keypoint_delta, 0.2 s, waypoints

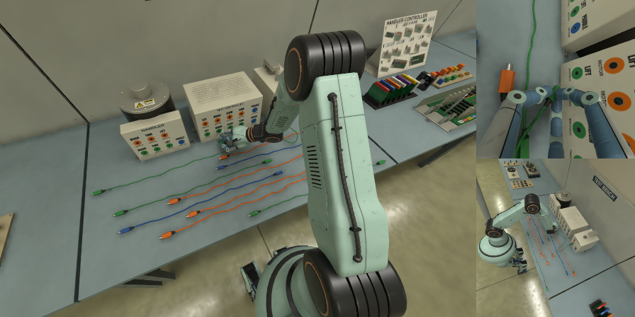R -69 626 532, -77 57 29, 3 -41 91, 8, tips 0 -15 147, 6 4 143, -11 8 147. Base. Head -22 55. Camera 670, 0 82 57, 100 0 0

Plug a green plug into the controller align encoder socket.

R500490488508498531512504516t500503498i503501501m502494498 B500500500
